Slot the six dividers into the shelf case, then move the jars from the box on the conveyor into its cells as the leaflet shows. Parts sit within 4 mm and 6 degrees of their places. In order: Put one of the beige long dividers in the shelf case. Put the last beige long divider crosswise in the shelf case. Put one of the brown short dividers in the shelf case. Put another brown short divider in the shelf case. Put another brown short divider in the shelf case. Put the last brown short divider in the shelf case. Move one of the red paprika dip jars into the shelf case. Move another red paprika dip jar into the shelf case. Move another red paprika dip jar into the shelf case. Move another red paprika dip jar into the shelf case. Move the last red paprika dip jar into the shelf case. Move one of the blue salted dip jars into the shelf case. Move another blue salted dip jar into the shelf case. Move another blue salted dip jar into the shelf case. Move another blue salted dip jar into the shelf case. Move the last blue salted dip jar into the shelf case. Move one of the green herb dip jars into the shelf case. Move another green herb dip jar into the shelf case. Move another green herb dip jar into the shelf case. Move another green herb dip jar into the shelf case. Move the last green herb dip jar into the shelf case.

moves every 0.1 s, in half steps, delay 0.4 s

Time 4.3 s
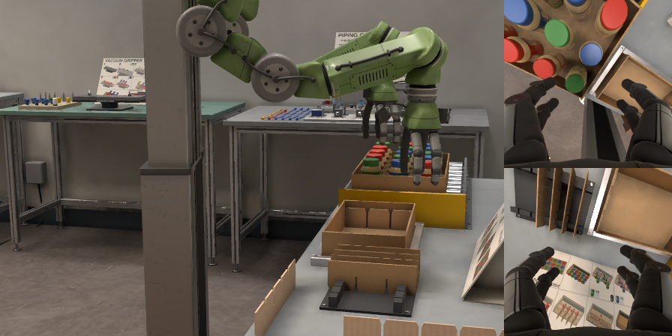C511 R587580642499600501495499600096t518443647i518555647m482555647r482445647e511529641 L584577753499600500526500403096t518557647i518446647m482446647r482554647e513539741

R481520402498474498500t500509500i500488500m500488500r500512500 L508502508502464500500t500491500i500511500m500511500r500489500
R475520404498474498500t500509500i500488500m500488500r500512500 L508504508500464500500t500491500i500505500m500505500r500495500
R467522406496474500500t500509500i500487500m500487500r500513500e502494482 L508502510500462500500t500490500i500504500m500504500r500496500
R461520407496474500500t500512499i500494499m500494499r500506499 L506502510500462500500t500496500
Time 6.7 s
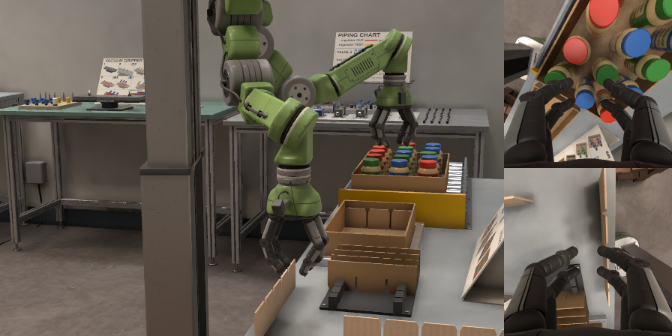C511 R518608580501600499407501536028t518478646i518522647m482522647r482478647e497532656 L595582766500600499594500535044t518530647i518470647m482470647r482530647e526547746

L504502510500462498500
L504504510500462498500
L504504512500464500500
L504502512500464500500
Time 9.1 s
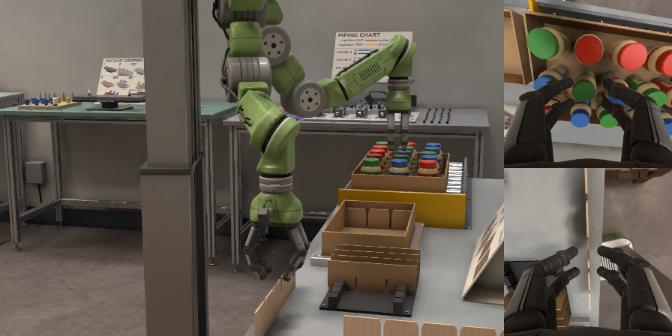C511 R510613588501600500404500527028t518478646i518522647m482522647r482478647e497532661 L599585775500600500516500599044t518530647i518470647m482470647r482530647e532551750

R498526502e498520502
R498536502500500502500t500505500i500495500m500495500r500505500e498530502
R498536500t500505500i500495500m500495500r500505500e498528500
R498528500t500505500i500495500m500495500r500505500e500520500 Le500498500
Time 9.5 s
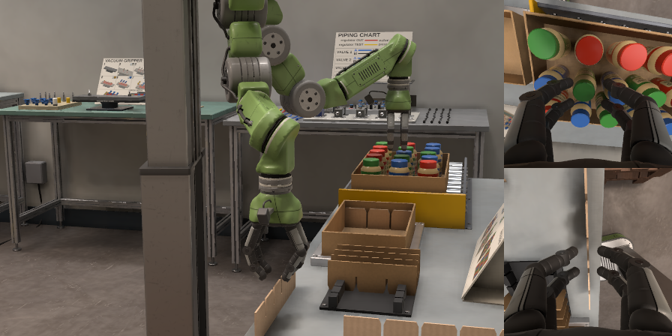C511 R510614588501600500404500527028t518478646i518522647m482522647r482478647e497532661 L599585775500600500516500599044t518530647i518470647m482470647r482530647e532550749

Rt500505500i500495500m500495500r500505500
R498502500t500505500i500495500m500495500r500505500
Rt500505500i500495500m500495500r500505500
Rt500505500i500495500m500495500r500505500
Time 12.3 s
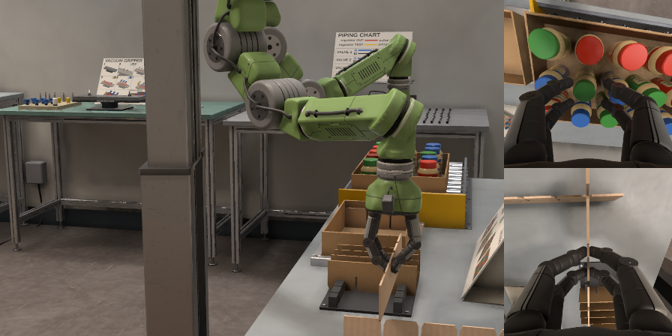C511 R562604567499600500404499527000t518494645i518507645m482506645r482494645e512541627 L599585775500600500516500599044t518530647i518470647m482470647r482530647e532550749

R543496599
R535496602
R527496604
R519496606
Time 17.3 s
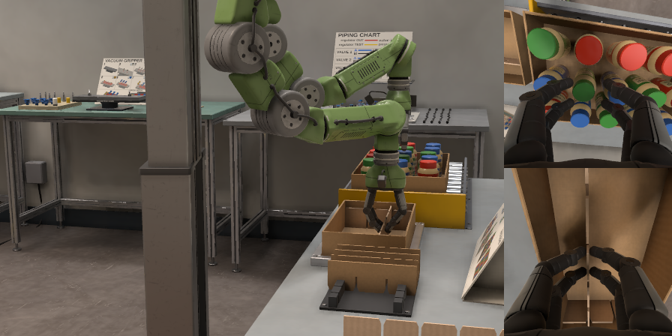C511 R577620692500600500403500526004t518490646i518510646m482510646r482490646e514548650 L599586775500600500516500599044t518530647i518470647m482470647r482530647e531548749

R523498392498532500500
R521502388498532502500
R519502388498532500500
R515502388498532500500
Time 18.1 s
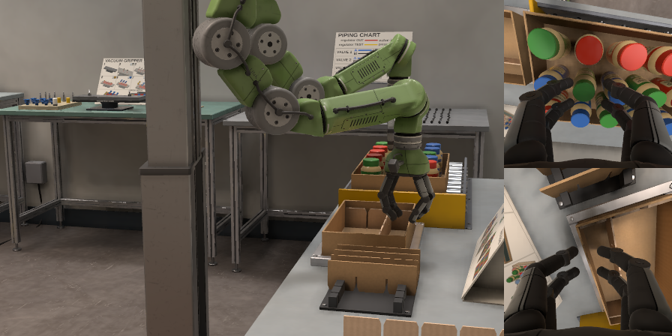C511 R584607661500600501416500554027t518478647i518521646m482522646r482478646e509546643 L599585775500600500516500599044t518530647i518470647m482470647r482530647e531548749

R501502388498532500500
R500502386498532500500
R498504386498532500500
R496502386498532500500
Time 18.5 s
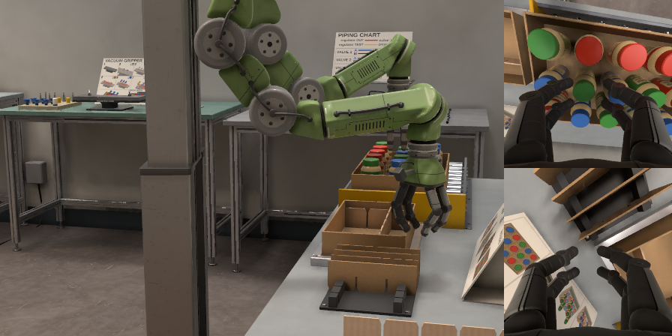C511 R587608637500600501432499573027t518478647i518521646m482522646r482478646e510546641 L599585775500600500516500599044t518530647i518470647m482470647r482530647e531548749

R491502388498532500500
R489502388496532500500
R485502388496532500500
R483502388498534500500
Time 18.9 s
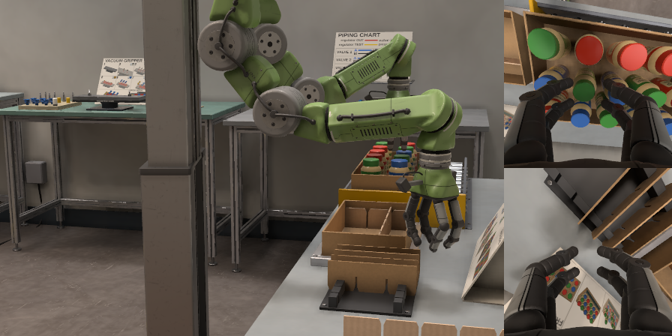C511 R588609613500600501451499587027t518478647i518521646m482522646r482478646e514546637 L599585775500600500516500599044t518530647i518470647m482470647r482530647e531548749

R479502390498534500500
R477500390498532500500
R475500392498532500500
R473502392498532500500
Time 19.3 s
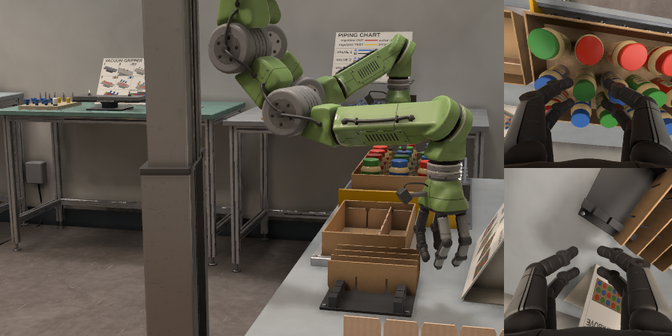C511 R586609588500600501473499596027t518478647i518521646m482522646r482478646e520545629 L599585775500600500516500599044t518530647i518470647m482470647r482530647e531548749

R469502394498532500500
R467502396498532500500
R471504412498526500500
R477508432498520500500
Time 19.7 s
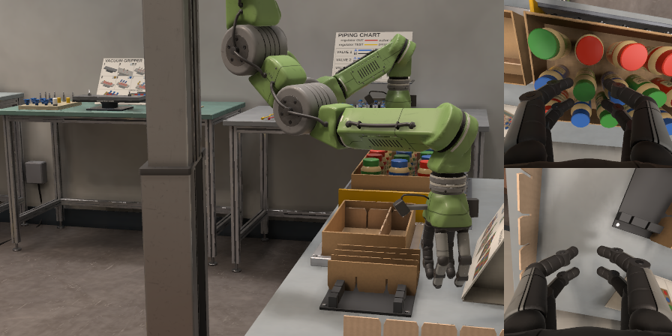C511 R581610564500600501498499600027t518478647i518521646m482522646r482478646e526542617 L599585775500600500516500599044t518530647i518470647m482470647r482530647e531548749

R485512460498514500500
R492512484
hold
hold
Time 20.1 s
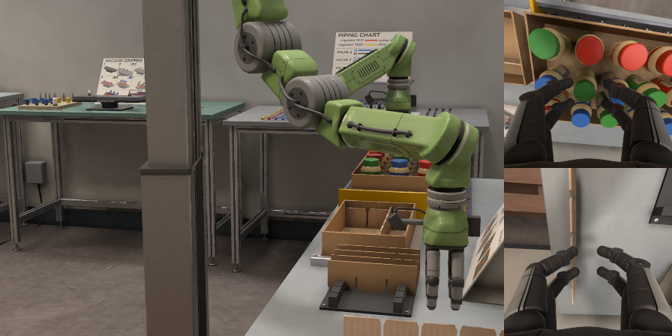C511 R575611542500600501520499598027t518478647i518521646m482522646r482478646e529537603 L599585775500600500516500599044t518530647i518470647m482470647r482530647e531548749

hold
hold
hold
hold
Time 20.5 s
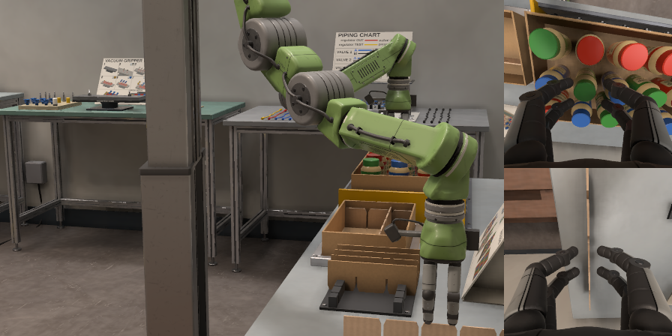C511 R573614537500600501526499596027t518478647i518521646m482522646r482478646e530535598 L599585774500600500516500599044t518530647i518470647m482470647r482530647e531548749

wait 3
R496514504t500505500i500496501m500496501r500504501e502494498
R496532506500502500500
R496536504t500505500i500496500m500496500r500504500
R498530502t500505500i500494500m500494500r500506500
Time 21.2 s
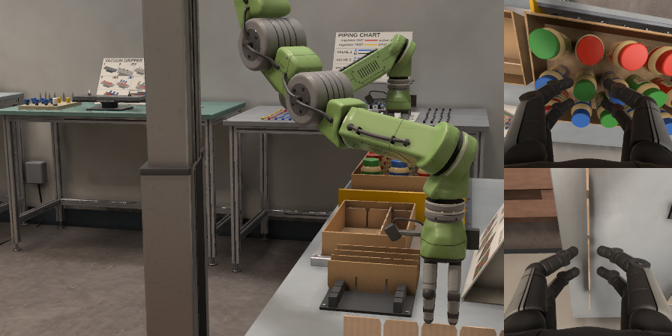C511 R573614537500600500526500596027t518478647i518521646m482522646r482478646e530535599 L599585775500600500516500599044t518530647i518470647m482470647r482530647e531548749

R498516502t500505500i500494500m500494500r500506500
R498504502t500505500i500495500m500495500r500505500
Rt500505500i500494500m500494500r500506500
Rt500505500i500494500m500494500r500506500
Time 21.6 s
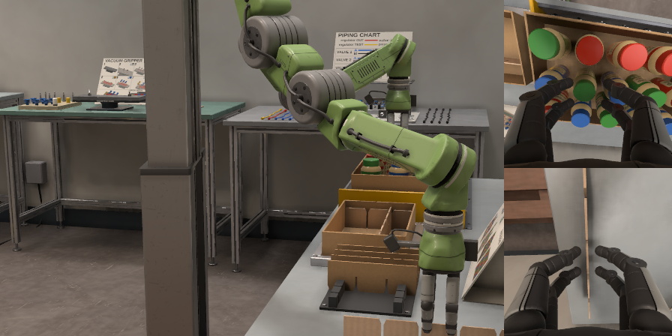C511 R573620537500600500527500596019t518483647i518518647m482518647r482481647e531535598 L599585775500600500516500599044t518530647i518470647m482470647r482530647e531548749

Rt500505500i500494500m500494500r500506500
Rt500505500i500494500m500494500r500506500
Rt500505497i500491496m500492496r500508496
Rt500514492i500479488m500479488r500520489
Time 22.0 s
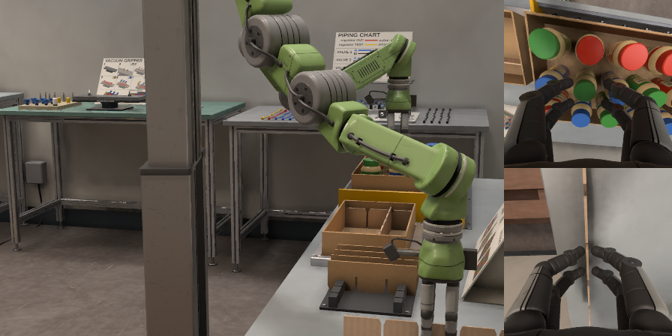C511 R573622537500600500527500596006t518489647i518512647m482512647r482487647e531535597 L599585775500600500516500599044t518530647i518470647m482470647r482530647e531548749

Rt500522486i500468478m500469479r500531480
Rt500524485i500467477m500468478r500532478
R498494502t500523486i500468478r500531479
R498476504m500469480
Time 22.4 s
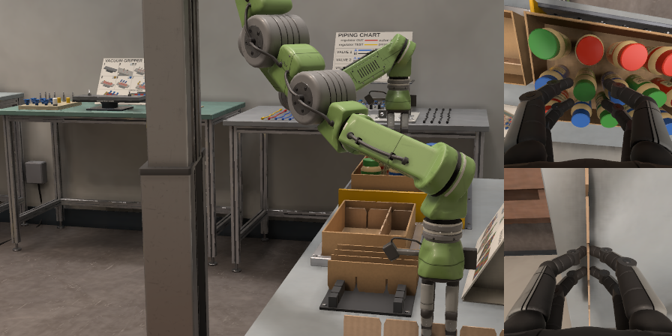C511 R573622537500600500527500596000t518493647i518508648m482508648r482492647e531535597 L599585775500600500516500599044t518530647i518470647m482470647r482530647e531548749

R498454510500496500500r500531480
R500434532500488500500
R501424558500480500500
R501424576500472500500
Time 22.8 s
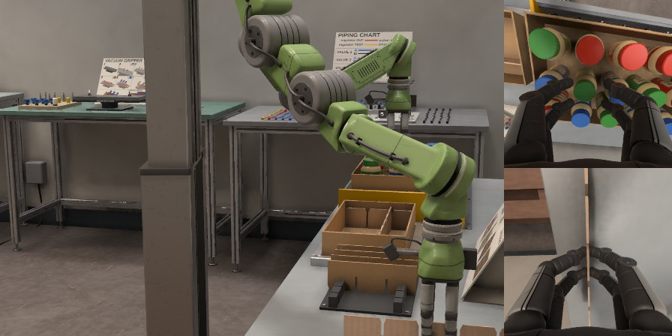C511 R573622537500600500527500596000t518494646i518506646m482506646r482494646e531535597 L599585775500600500516500599044t518530647i518470647m482470647r482530647e531548749

R503428586500468500500
R505432588502466500500
R507434588502466502500
R509436588502466502500
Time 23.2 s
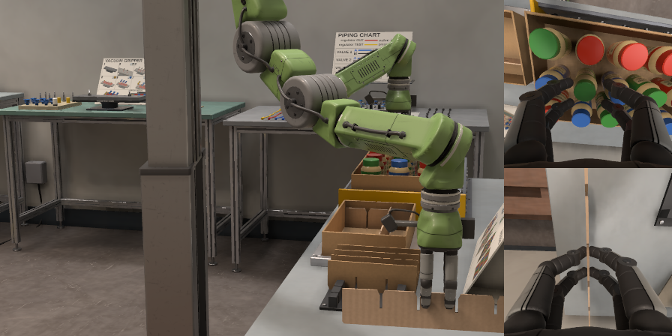C511 R573609544500600500519500598000t518494646i518506646m482506646r482494646e527538606 L599585774500600500516500599044t518530647i518470647m482470647r482530647e531548749

R511440590504466502500
R513450594504464502500
R517460596502464502500
R521476598502462500500
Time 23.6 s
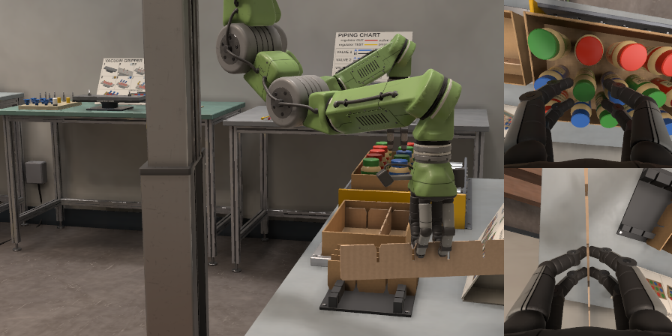C511 R574594562501600498494502600000t518494646i518506646m482506646r482494646e521539619 L599585775500600500516500599044t518530647i518470647m482470647r482530647e531548749

R525492598502462500500
R527508596502462500500
R527520594502462500500
R523532594502462500500
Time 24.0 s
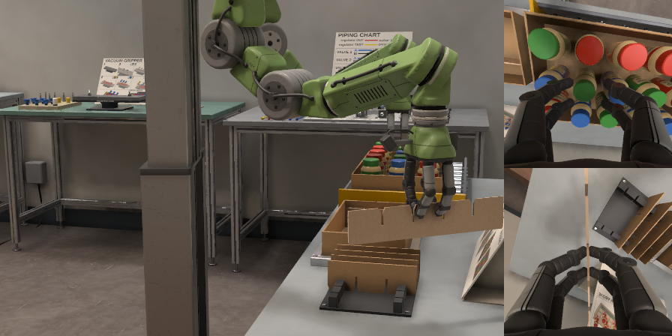C511 R577583582500600499468501595000t518494646i518506646m482506646r482494646e517536629 L599585775500600500516500599044t518530647i518470647m482470647r482530647e531548749

R519538596502462500500
R509534596502464500500
R499524598502464500500
R489516598502462498500
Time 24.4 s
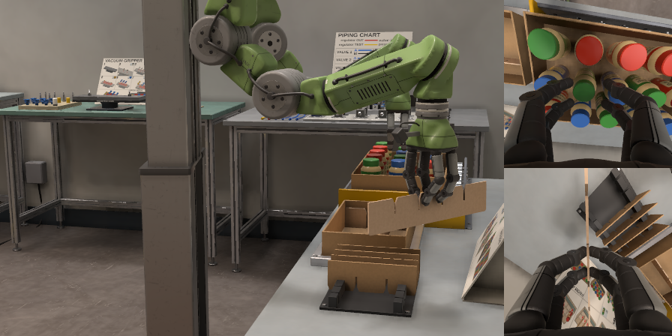C511 R583584604500600499443501582000t518494646i518506646m482506646r482494646e514537635 L599585775500600500516500599044t518530647i518470647m482470647r482530647e531548749

R481510598502462498500
R475508598502462500500
R473508594502464500500
R473508586502468500500
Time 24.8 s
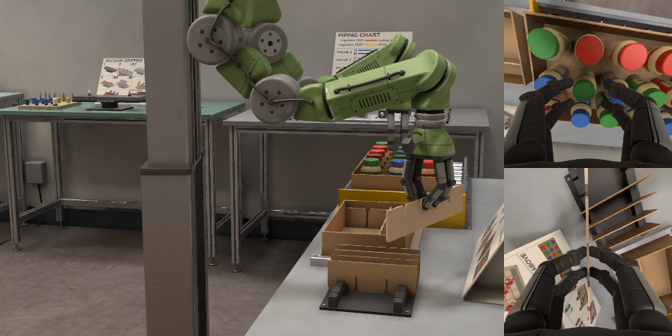C511 R586591625500600499422500563000t518494646i518506646m482506646r482494646e511540639 L599585775500600500516500599044t518530647i518470647m482470647r482530647e531548749

R473508582502476500500e484498502
R469508586502486500500e486498500
R463508594
R461508597
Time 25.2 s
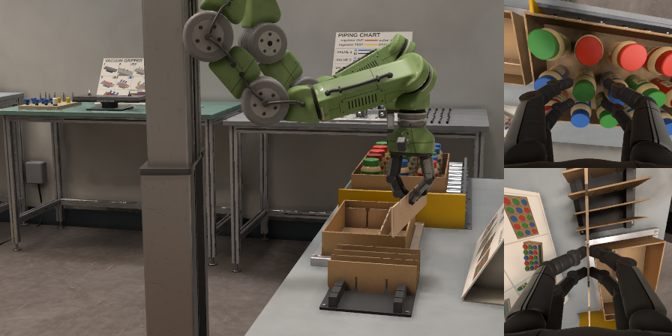C511 R581593646500600499408501538000t518494646i518506646m482506646r482494646e505541642 L599585775500600500516500599044t518530647i518470647m482470647r482530647e531548749

R461508599
R459510599
R461510597
R467514582
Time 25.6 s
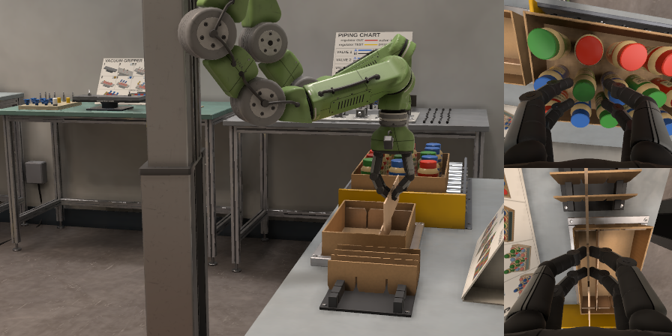C511 R575595665500600499404501527000t518494646i518506646m482506646r482494646e502541642 L599585775500600500516500599044t518530647i518470647m482470647r482530647e531548749

R473518562
R484518536
R492514514
R496508502
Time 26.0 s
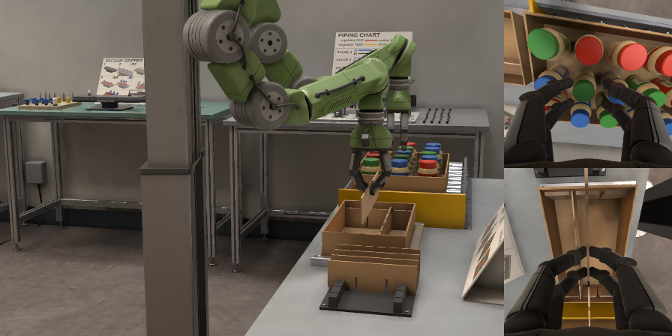C511 R566597687501600499404501527000t518494646i518506646m482506646r482494646e504543643 L599585775500600500516500599044t518530647i518470647m482470647r482530647e531548749

hold
hold
hold
hold
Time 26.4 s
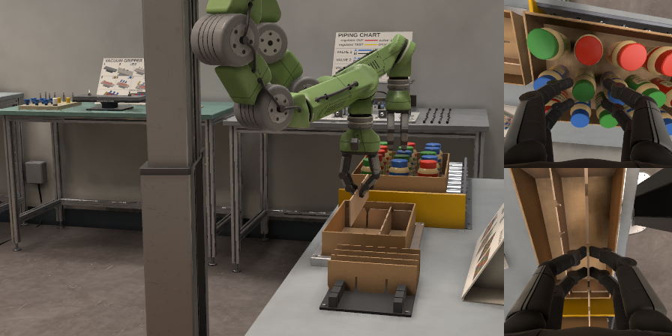C511 R563601697500600499404500527000t518494646i518506646m482506646r482494646e505545646 L599585775500600500516500599044t518530647i518470647m482470647r482530647e531548749

hold
hold
R498498496
hold
R498500498
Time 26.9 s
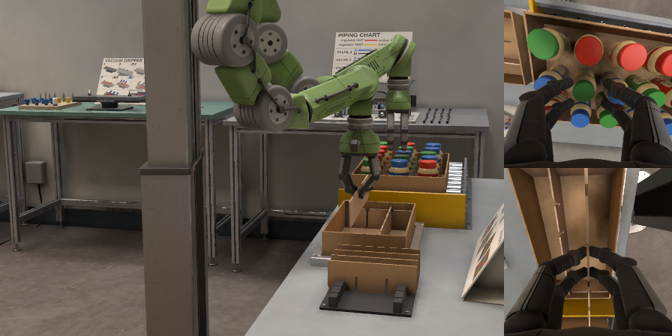C511 R563601697500600500404500527000t518494646i518506646m482506646r482494646e505545645 L599585775500600500516500599044t518530647i518470647m482470647r482530647e531548749

hold
R500506498
R500516498500498500500
R500524498
R498526498
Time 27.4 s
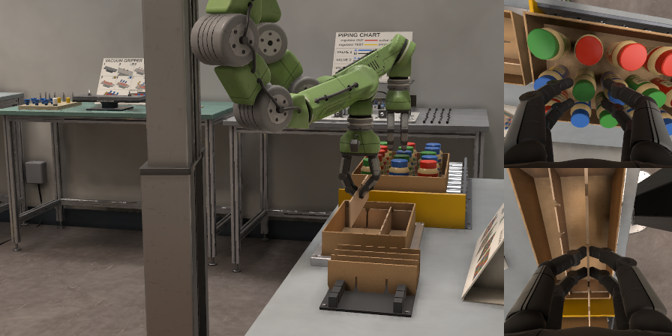C511 R563601696500600500404500527000t518494646i518506646m482506646r482494646e505545645 L599585775500600500516500599044t518530647i518470647m482470647r482530647e531548749

R498528498
R498530498
R498536498
R498546498
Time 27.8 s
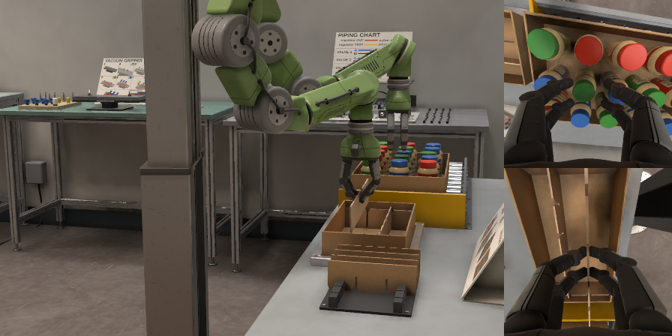C511 R563605696500600500403500526000t518494646i518506646m482506646r482494646e505546645 L599585775500600500516500599044t518530647i518470647m482470647r482530647e531548749

R498550500
R498544500
R498530498502500500500
R498512498
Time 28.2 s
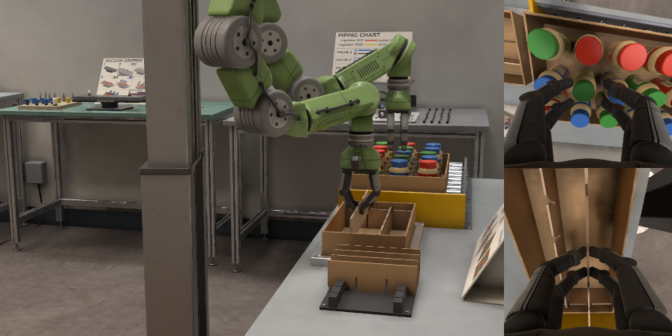C511 R563612696500600499403500526000t518494646i518506646m482506646r482494646e505547645 L599585775500600500516500599044t518530647i518470647m482470647r482530647e531548749

hold
hold
R498504498t500517490i500474484m500476486r500524486
Rt500506497i500490496m500491496r500509496
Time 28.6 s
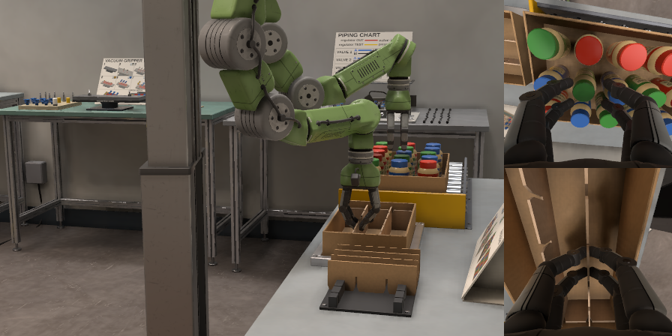C511 R563621696500600500403500526000t518494646i518506646m482506646r482494646e506549646 L599585775500600500516500599044t518530647i518470647m482470647r482530647e531548749

Rt500499500i500501500m500501500r500499500
Rt500499500m500501500r500499500
Rt500499500i500501500m500501500r500499500
R498498498t500498500i500501500m500502500r500498500
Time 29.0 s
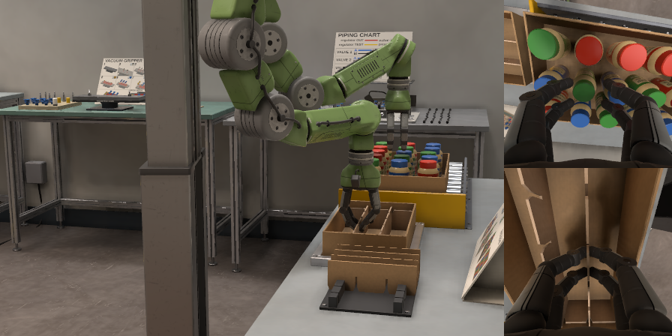C511 R563621696500600500403500526000t519494646i518507646m482506646r482494646e506549646 L599585775500600500516500599044t518530647i518470647m482470647r482530647e531548749

R498478498t500494500i500506500m500506500r500495500
R498456498t500492500i500508500m500508500r500493500
R496440490500506500500t500494500m500506500
R498434482500514500500i500503500
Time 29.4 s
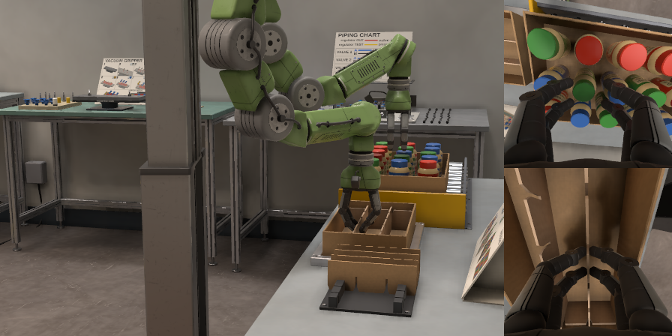C511 R563622696499600500403499526001t518491646i518509647m482509646r482491646e506549646 L599585775500600500516500599044t518530647i518470647m482470647r482530647e531548749

R498452468498524500500i500501500
R501474458498532502500
R501492452500536502500
R501500450500538500500
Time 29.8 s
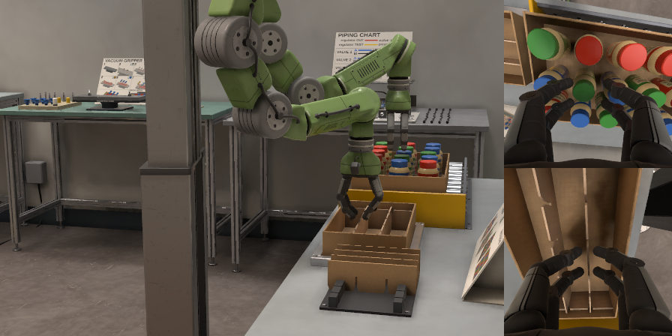C511 R563612695500600501404500529016t518484646i518516647m482516646r482485646e505548645 L599585775500600500516500599044t518530647i518470647m482470647r482530647e531548749

R501502452498538500500
R499502452498538500500
R499502452498536500500
R499502452500536500500
